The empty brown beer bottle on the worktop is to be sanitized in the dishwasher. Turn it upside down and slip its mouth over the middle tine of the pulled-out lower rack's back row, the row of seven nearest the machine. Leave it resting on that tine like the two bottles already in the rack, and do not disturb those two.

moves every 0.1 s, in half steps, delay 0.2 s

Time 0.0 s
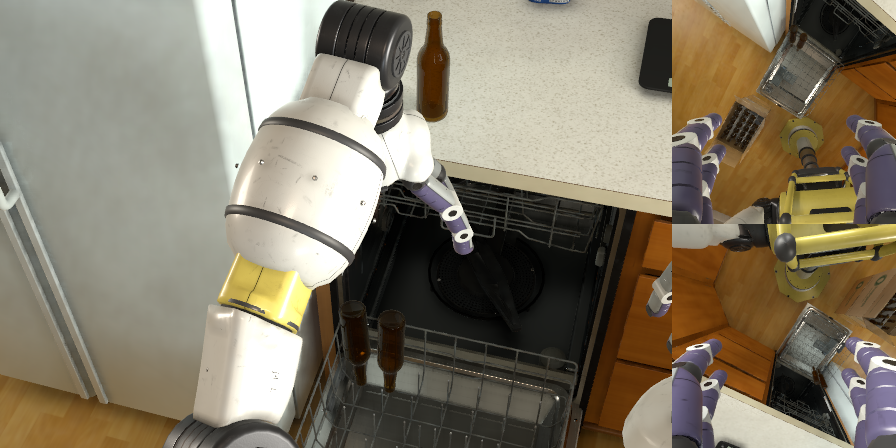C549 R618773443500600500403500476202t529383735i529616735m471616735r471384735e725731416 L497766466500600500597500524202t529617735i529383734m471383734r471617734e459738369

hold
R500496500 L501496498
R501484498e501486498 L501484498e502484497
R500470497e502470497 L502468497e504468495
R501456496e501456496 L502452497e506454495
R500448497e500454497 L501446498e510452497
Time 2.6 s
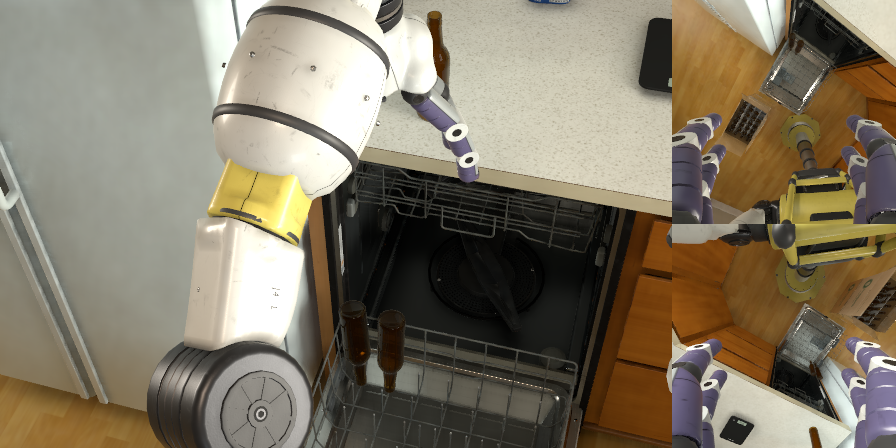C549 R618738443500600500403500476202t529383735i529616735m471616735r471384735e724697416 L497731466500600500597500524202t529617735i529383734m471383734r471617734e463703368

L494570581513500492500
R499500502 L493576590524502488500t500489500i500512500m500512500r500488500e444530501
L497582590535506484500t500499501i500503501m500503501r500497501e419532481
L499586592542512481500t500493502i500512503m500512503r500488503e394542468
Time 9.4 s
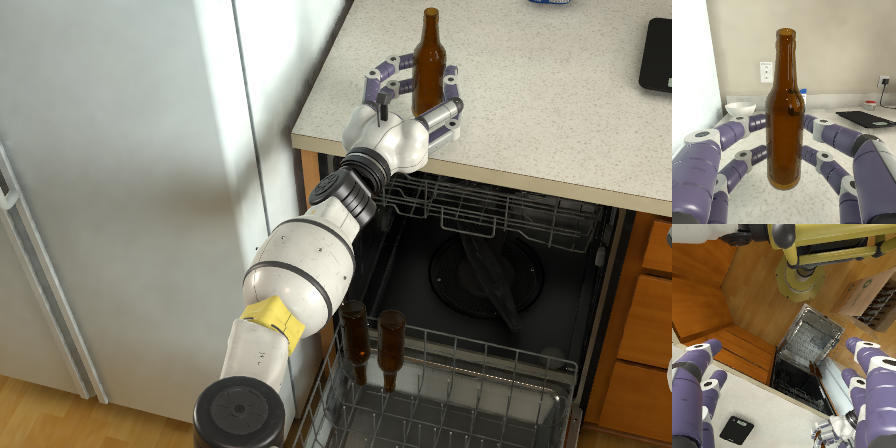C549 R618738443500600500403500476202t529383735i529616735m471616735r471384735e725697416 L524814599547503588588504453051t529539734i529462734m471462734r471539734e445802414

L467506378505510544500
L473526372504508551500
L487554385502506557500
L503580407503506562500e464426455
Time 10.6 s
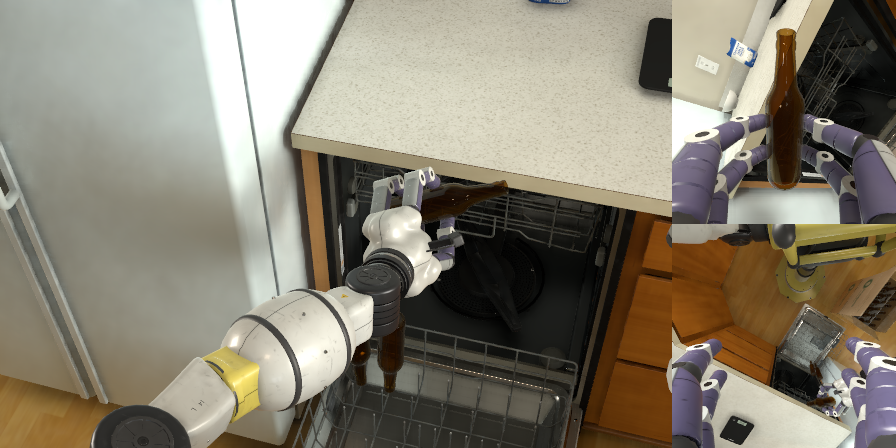C549 R618738443500600500403500476202t529383735i529616735m471616735r471384735e724696416 L521851555528538588527585455051t529539734i529462734m471462734r471539734e423783395

L524588498503508562500e589458555
L524592498503510562500e594474558
L523594502503510562500e582508554
L524596505506510562500e563556550
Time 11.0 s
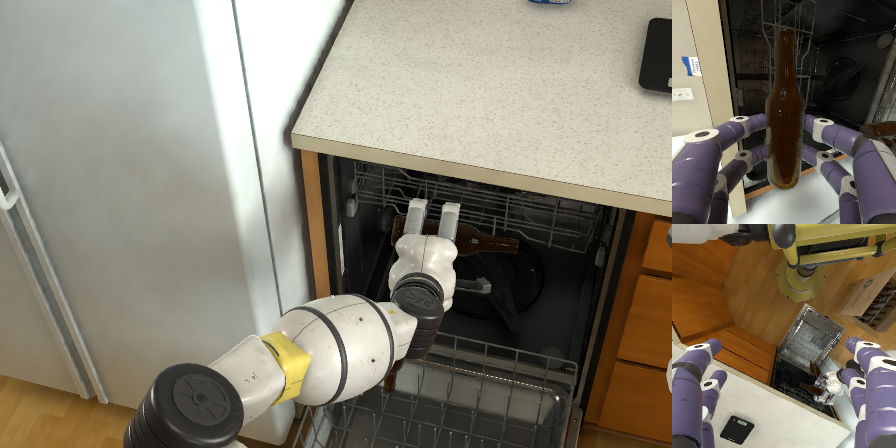C549 R618738443500600500403500476202t529383735i529616735m471616735r471384735e724696416 L526870555516543589484590459051t529539734i529462734m471462734r471539734e437777406

L522600504507508560500e550584543
L520600503508508559500e548596539
L522598504510510560500e549608535
L522600504513510560500e544626525
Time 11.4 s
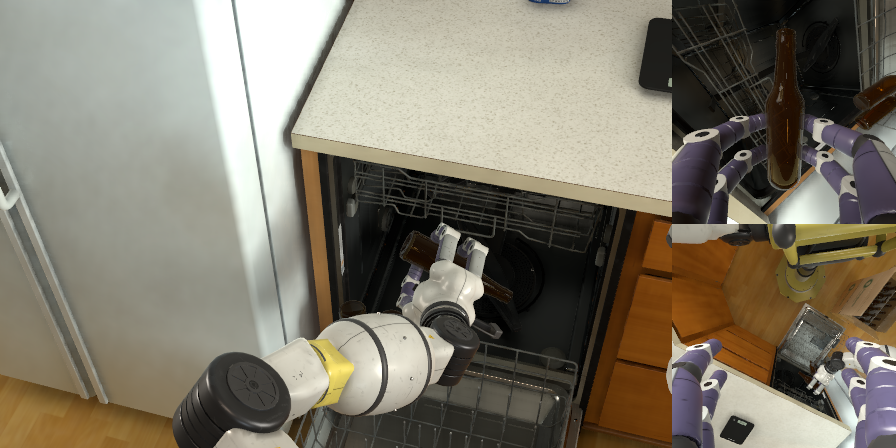C549 R618738443500600500403500476202t529383735i529616735m471616735r471384735e724697416 L530892556502542591439572468051t529539734i529462734m471462734r471539734e453791417

L524608505515512559500e542638517
L522616504517514558500e546648509
L522624504518514556500e560638507
L522616504519512552500e569626502
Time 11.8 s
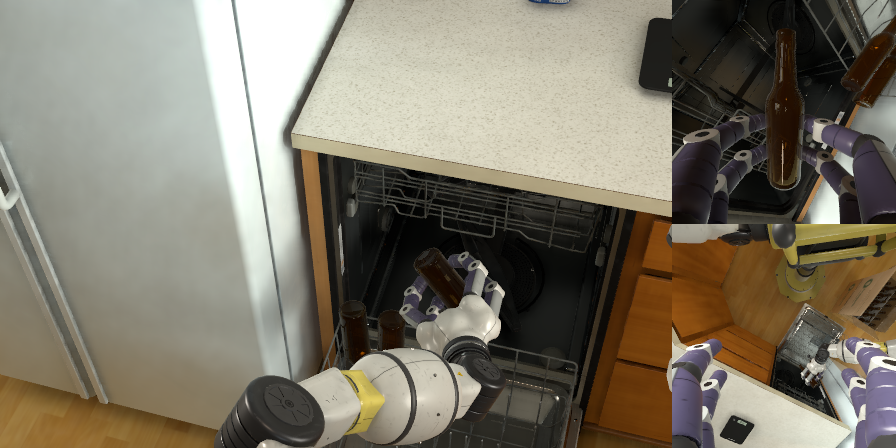C549 R618738443500600500403500476202t529383735i529616735m471616735r471384735e724696416 L533910557494534594414546478051t529539734i529462734m471462734r471539734e460809421

L520616503517510548500e560640487
L515602504516508539500e544644471
L510592503512506531500e535632464
L511574506506504525500e532610464
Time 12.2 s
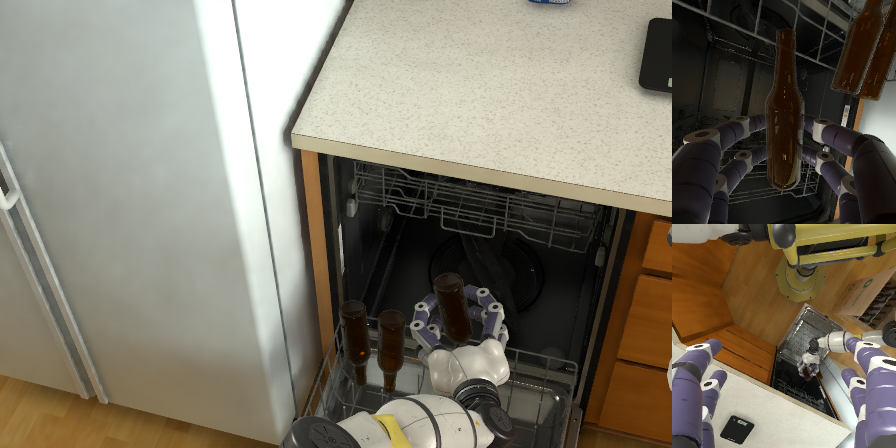C549 R618738443500600500403500476202t529383735i529616735m471616735r471384735e724696416 L537933559492520598402514489051t530539734i529462734m471462734r471539734e472837421

L506562505503504520500e527582470
L499540504502502511500
L499520502
L502506501500502500500
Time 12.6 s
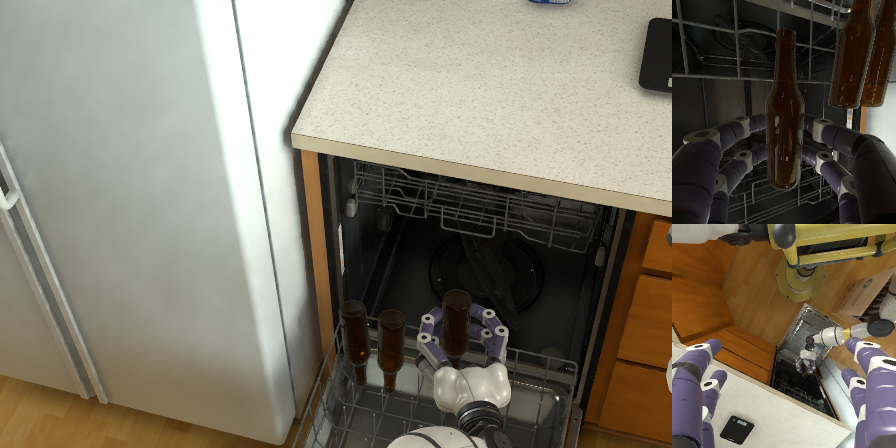C549 R618738443500600500403500476202t529383735i529616735m471616735r471384735e724697416 L539947560492514599400496492051t530539734i529462734m471462734r471539734e480860414

hold
hold
L500502500
L496506499
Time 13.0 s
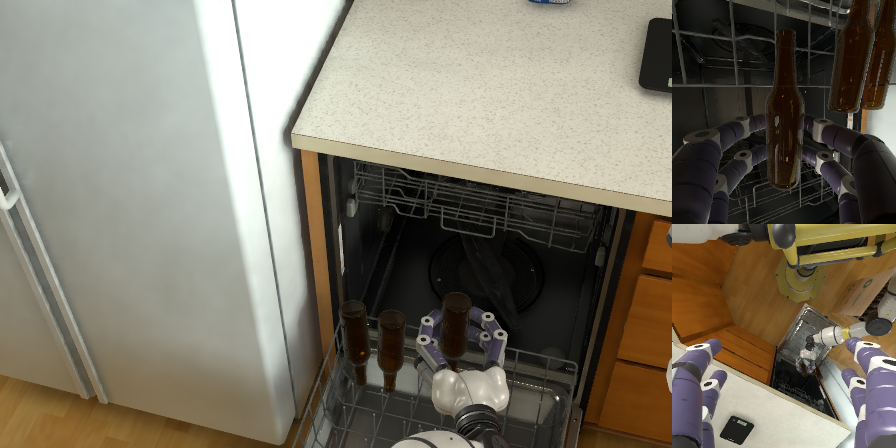C549 R618738443500600500403500476202t529383735i529616735m471616735r471384735e724696416 L539949561492513599400496493051t530539734i529462734m471462734r471539734e482862413

L494510498
L492512497
L494512498
L493512500
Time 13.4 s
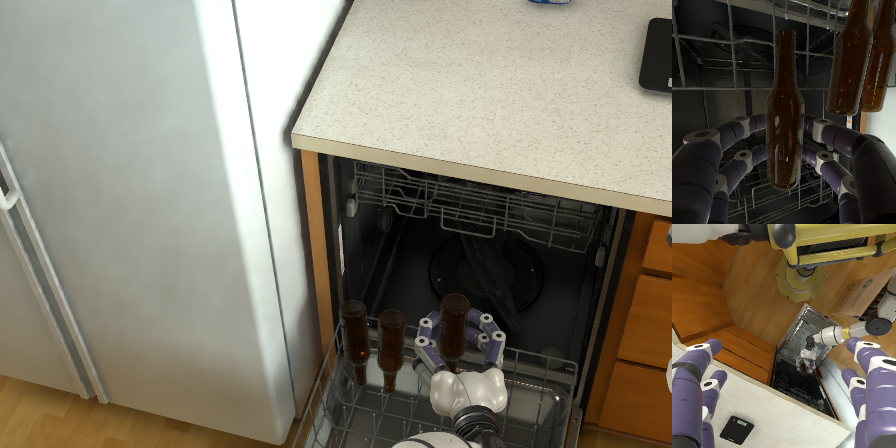C549 R618738443500600500403500476202t529383735i529616735m471616735r471384735e724696416 L538950560492513599400496493051t530539734i529462734m471462734r471539734e481863413

L496512499
L498510499
L500510500
L502508501
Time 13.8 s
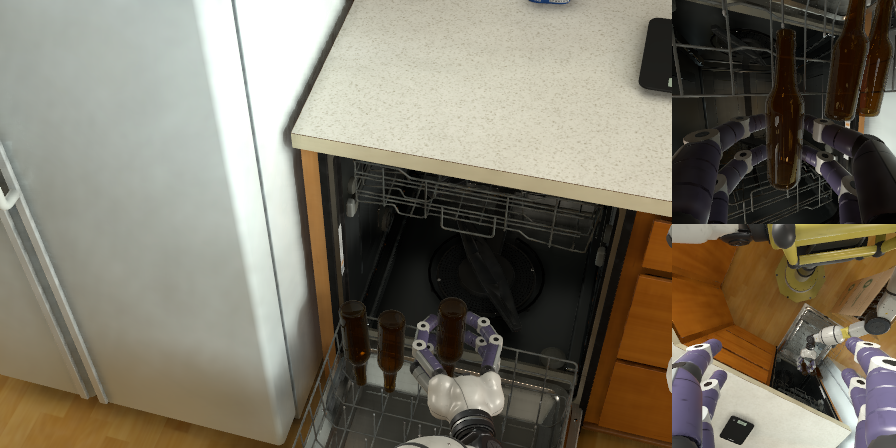C549 R618738443500600500403500476202t529383735i529616735m471616735r471384735e724696416 L537953560492513599400496493051t530539734i529462734m471462734r471539734e482864412

L500510500
L498510499
L498512499
L500508500
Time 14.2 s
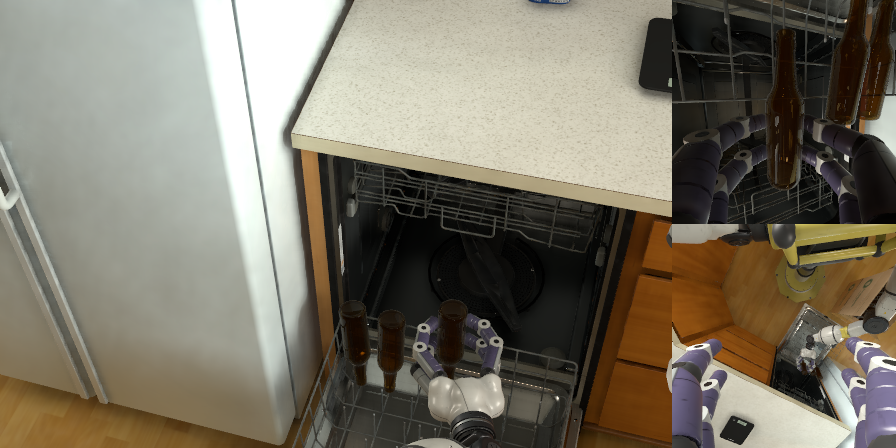C549 R618738443500600500403500476202t529383735i529616735m471616735r471384735e724696416 L537955560492513599400496493051t530539734i529462734m471462734r471539734e483866412

hold
hold
hold
L498516499
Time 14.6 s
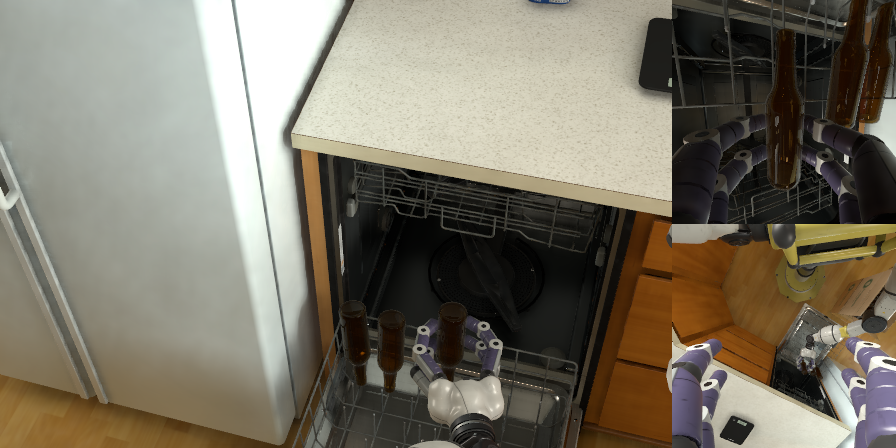C549 R618738443500600500403500476202t529383735i529616735m471616735r471384735e724696416 L537957560492513599400496493051t530539734i529462734m471462734r471539734e484867411

L498536499
L501552496e534546478
L505556494e538552473
L505556494
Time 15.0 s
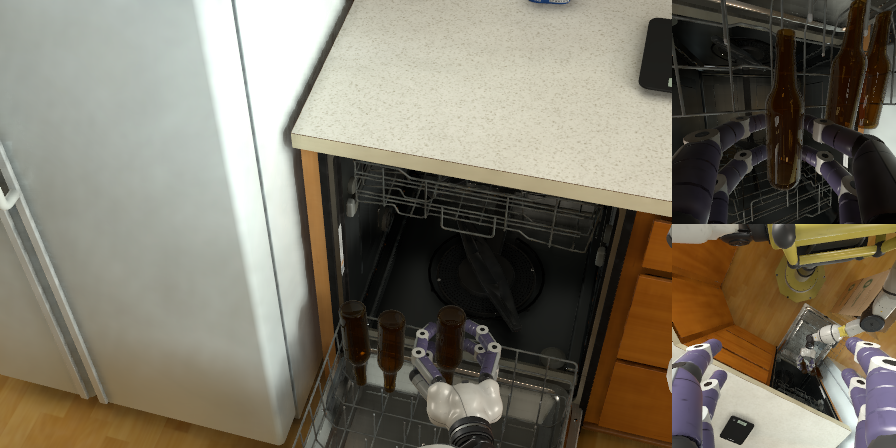C549 R618738443500600500403500476202t529383735i529616735m471616735r471384735e724696416 L536961560492513599400496493051t530539734i529462734m471462734r471539734e486870410

L502554497
L501544498
L501536496
L501524498
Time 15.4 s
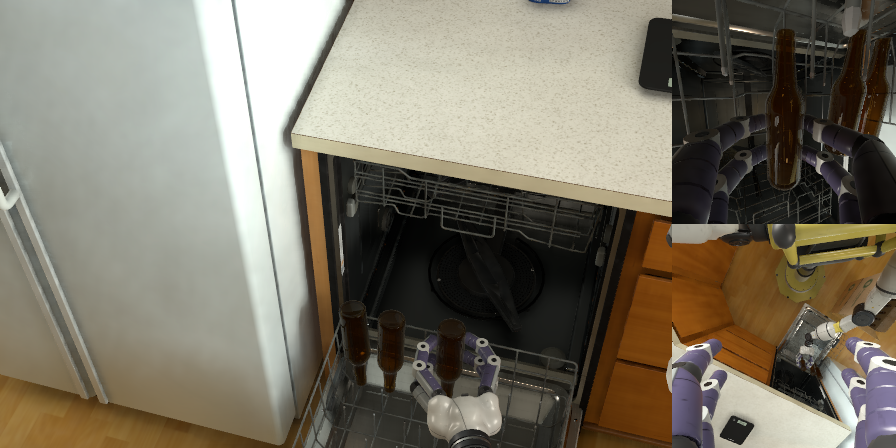C549 R618738443500600500403500476202t529383735i529616735m471616735r471384735e724696416 L537972560493513599400496493051t530539734i529462734m471462734r471539734e496880405

L501518498
hold
L501504498497498500500
hold
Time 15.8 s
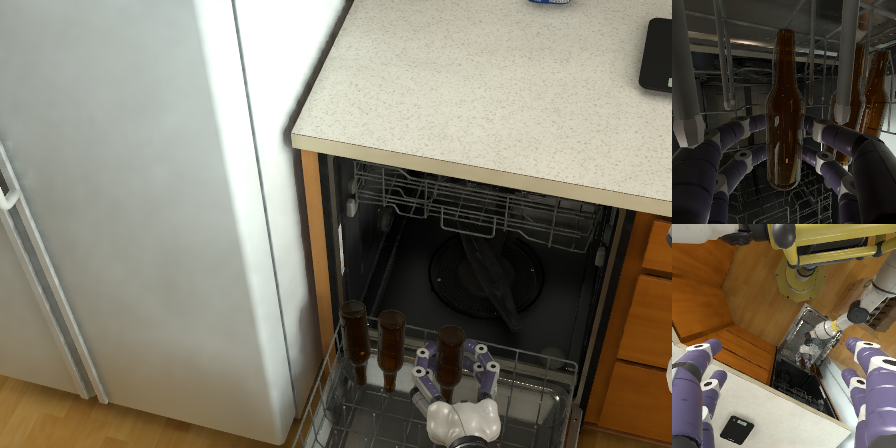C549 R618738443500600500403500476202t529383735i529616735m471616735r471384735e724696416 L537977560493513599400496493051t529539734i529462734m471462734r471539734e503884402

hold
L500500500500500500500
hold
hold
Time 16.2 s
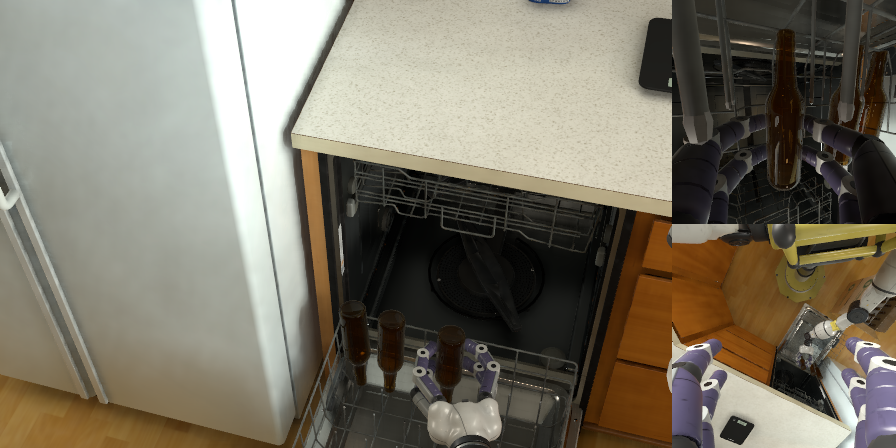C549 R618738443500600500403500476202t529383735i529616735m471616735r471384735e724696416 L537977560492513599400495492051t529539734i529462734m471462734r471539734e503884402

hold
Lt500486495i500520494m500520494r500480494
Lt500494498i500508498m500508498r500492498
Lt500501500i500499500m500499500r500501500
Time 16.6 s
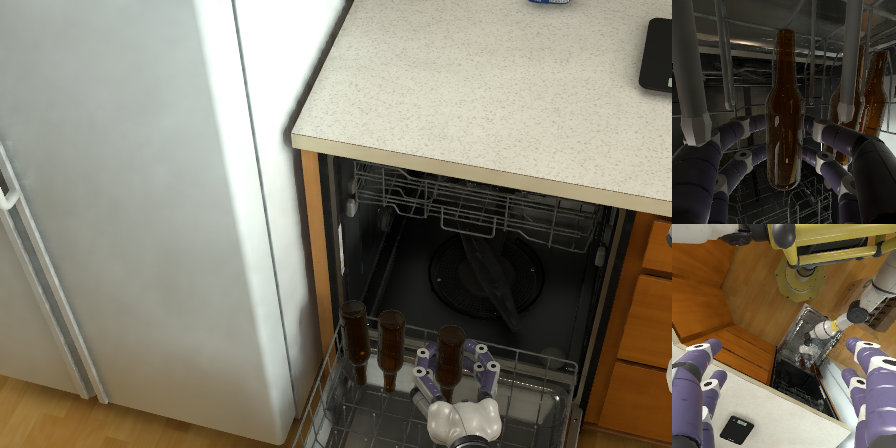C549 R618738443500600500403500476202t529383735i529616735m471616735r471384735e724696416 L537977560492513599400495492051t529539734i529462734m471462734r471539734e503884402

Lt500503500i500497500m500497500r500503500
Lt500504500i500496500m500496500r500504500
Lt500514500i500486500m500486500r500514500
Lt500513500i500485500m500485500r500514500
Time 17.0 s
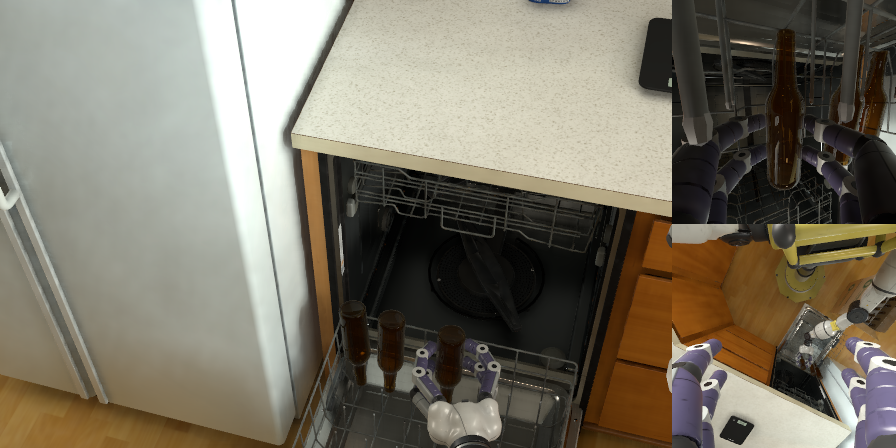C549 R618738443500600500403500476202t529383735i529616735m471616735r471384735e724696416 L537977560492513599400495492057t529542734i529459734m471459734r471542734e503884402

Li500490500m500490500r500509500
Lm500492501
Lm500493501
L502498501m500492501r500501500
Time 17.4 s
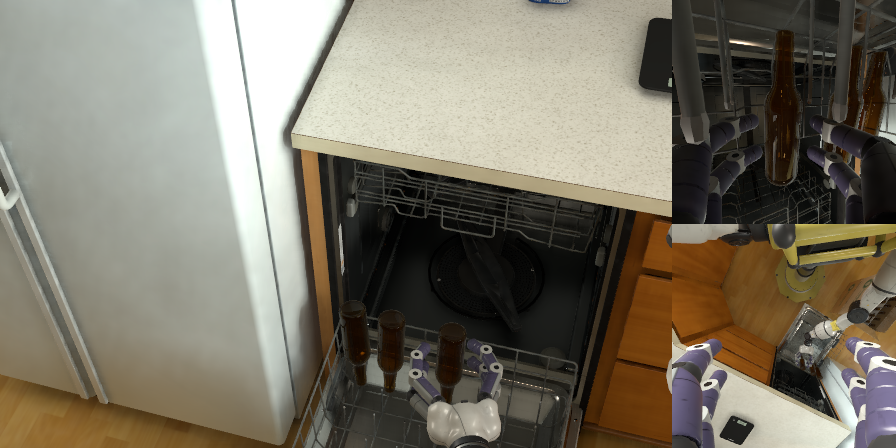C549 R618738443500600500403500476202t529383735i529616735m471616735r471384735e724696416 L536977560492513599400496492084t529555734i529445734m471449734r471555734e503884402

L503482502m500492501
L503462502m500493501
L503436500m500494501
L500424493m500501500
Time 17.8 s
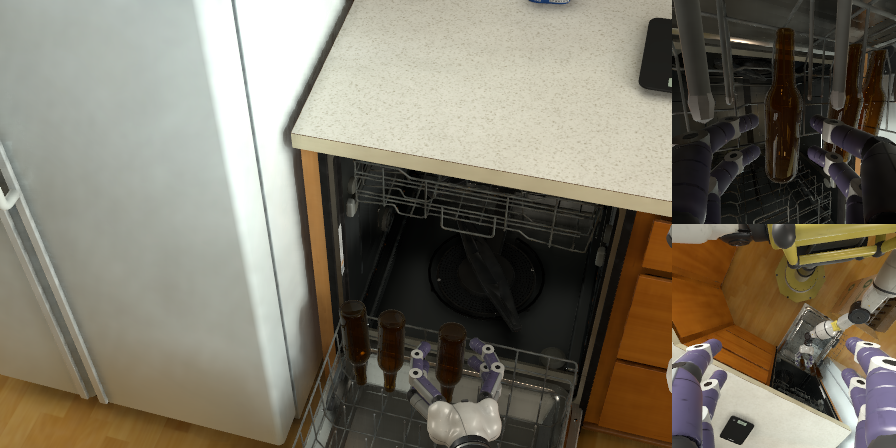C549 R618738443500600500403500476202t529383735i529616735m471616735r471384735e724697416 L537975559492513599400496493084t529555734i529445734m471444734r471555734e501883403

L502418471m500504499e404442521
L503422450
L503426432m500502500
L506430429503502500500
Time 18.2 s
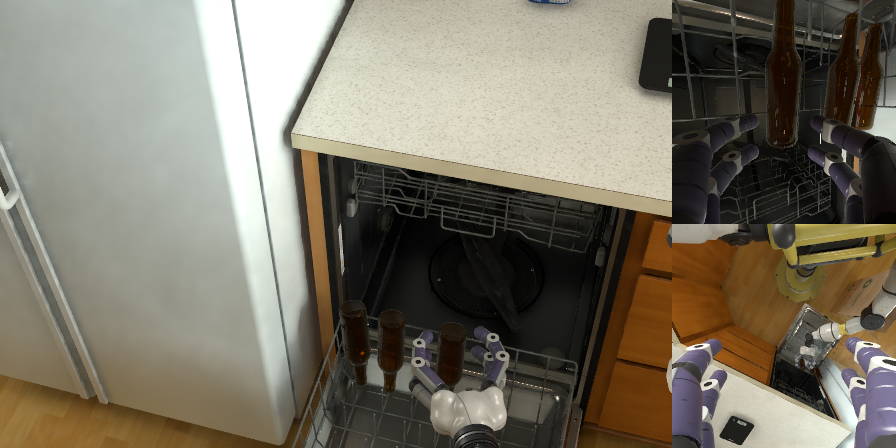C549 R618738443500600500403500476202t529383735i529616735m471616735r471384735e725697416 L538960555491515599400495492084t529555734i529445734m471443734r471555734e484874407

L508436436e439468494
L509436442e452470497
L507444450e462476497
L501454456e466484495
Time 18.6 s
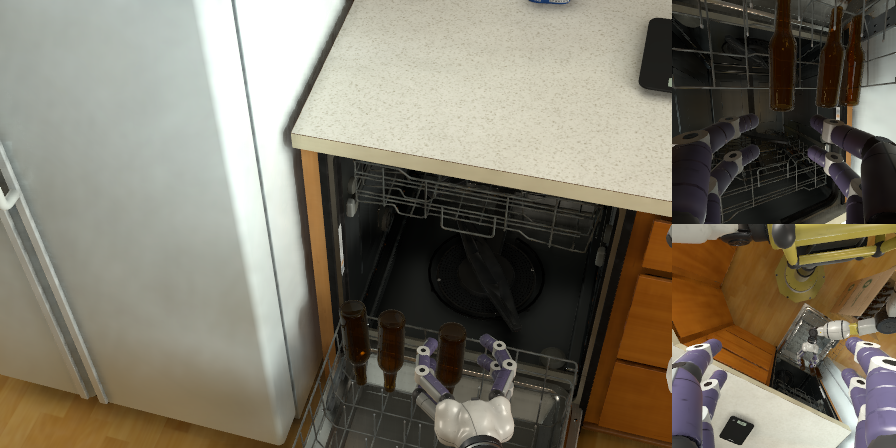C549 R618738443500600500403500476202t529383735i529616735m471616735r471384735e725697416 L539946540492516598400495493084t529555734i529445734m471444735r471555734e466864407

L498474473
L498488493
hold
hold
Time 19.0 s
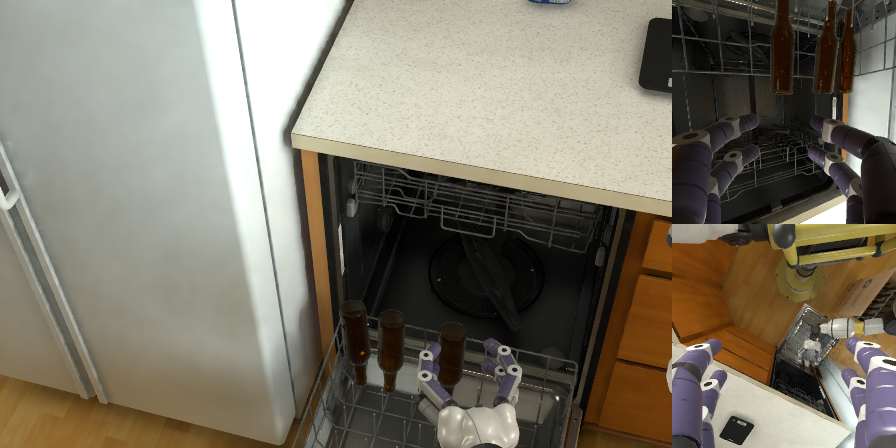C549 R618738443500600500403500476202t529383735i529616735m471616735r471384735e725697416 L539938532493515599400495493084t529555734i529445734m471444735r471555734e458859406

L498500499
hold
hold
hold
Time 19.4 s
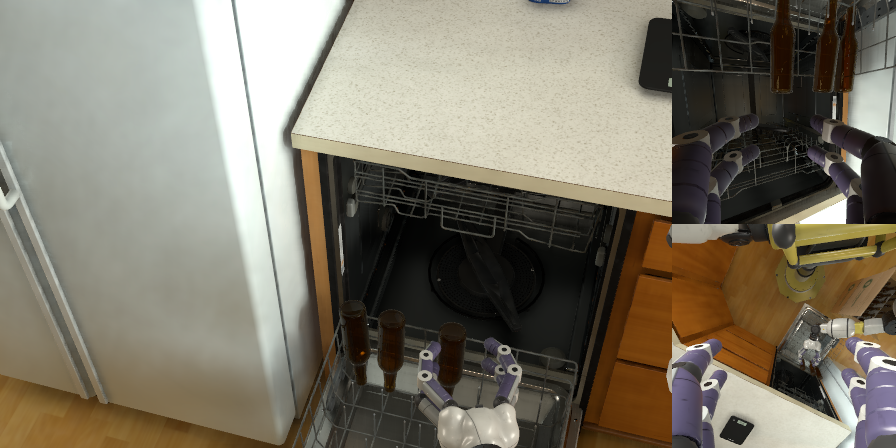C549 R618738443500600500403500476202t529383735i529616735m471616735r471384735e724696416 L539938533492514599400495493084t529555734i529445734m471444735r471555734e458860406

hold
hold
hold
hold
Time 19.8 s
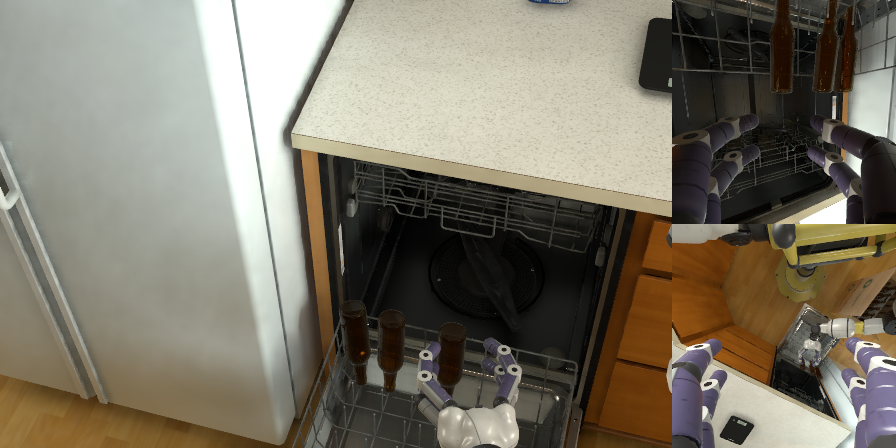C549 R618738443500600500403500476202t529383735i529616735m471616735r471384735e724696416 L539938533492514599400495493084t529555734i529445734m471444735r471555734e458860406

hold
hold
hold
hold
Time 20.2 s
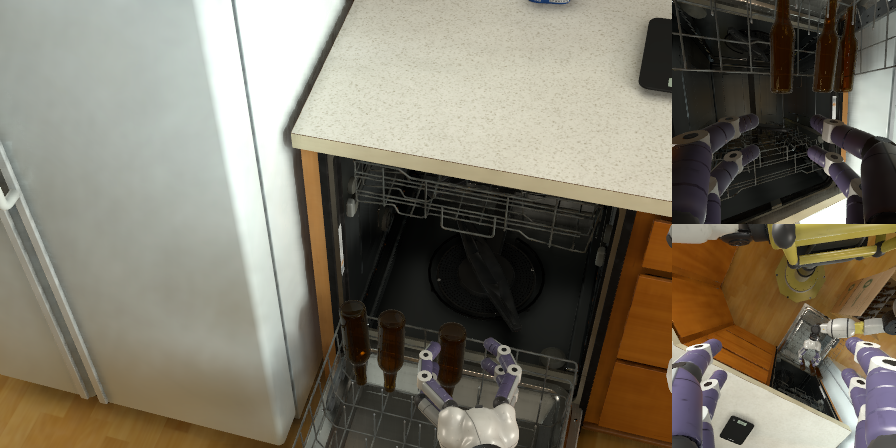C549 R618738443500600500403500476202t529383735i529616735m471616735r471384735e724696416 L539938533492514599400495493084t529555734i529445734m471444735r471555734e458860406

hold
hold
hold
hold
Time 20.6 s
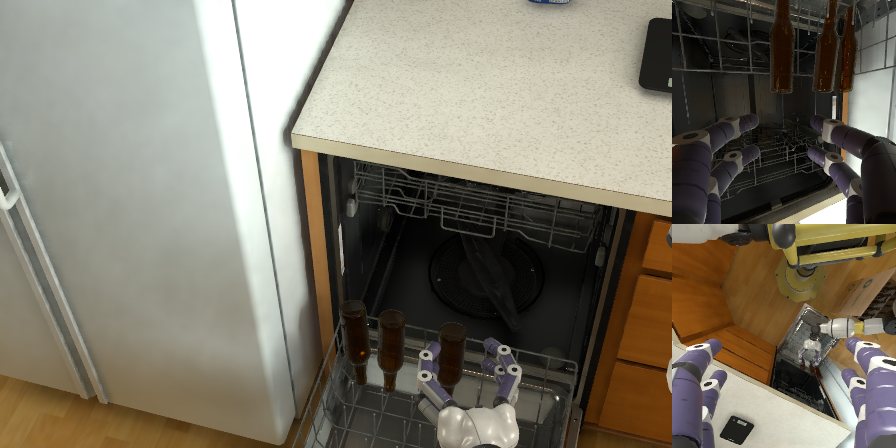C549 R618738443500600500403500476202t529383735i529616735m471616735r471384735e724696416 L539938533492514599400495493084t529555734i529445734m471444735r471555734e458860406

done
